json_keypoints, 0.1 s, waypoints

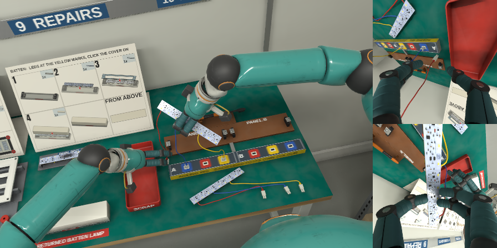R 498 153 240, 29 41 -86, -84 54 -3, 16, tips 0 -20 130, 12 15 131, -12 10 132. L 479 260 115, 40 -47 -78, 29 88 -38, 58, tips 0 32 146, 12 -31 146, -12 -53 147. Base. Camera -82 176 910, 65 -3 -76, -17 -98 -10
{"right": {"points": [463.0, 103.8, 343.5, 512.9, 143.6, 240.3, 482.9, 162.8, 239.4], "thumb": [0.0, -19.9, 129.7], "index": [11.5, 15.2, 130.6], "middle": [-11.5, 10.3, 131.7]}, "left": {"points": [431.1, 316.6, 209.7, 490.5, 293.9, 100.8, 467.8, 225.8, 130.2], "thumb": [0.0, 32.4, 145.9], "index": [11.5, -31.1, 146.4], "middle": [-11.5, -53.4, 147.0]}, "base": [0.0, 0.0, 0.000]}

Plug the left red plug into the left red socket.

{"right": {"points": [463.3, 104.3, 343.9, 506.6, 147.7, 240.2, 489.2, 158.7, 239.6], "thumb": [0.0, -14.3, 127.3], "index": [11.5, 10.0, 127.5], "middle": [-11.5, 6.2, 130.0]}, "left": {"points": [430.6, 315.6, 210.0, 490.2, 295.0, 100.4, 468.0, 224.7, 130.5], "thumb": [0.0, 32.3, 146.0], "index": [11.5, -30.3, 146.2], "middle": [-11.5, -57.1, 146.7]}, "base": [0.2, 0.2, 0.000]}
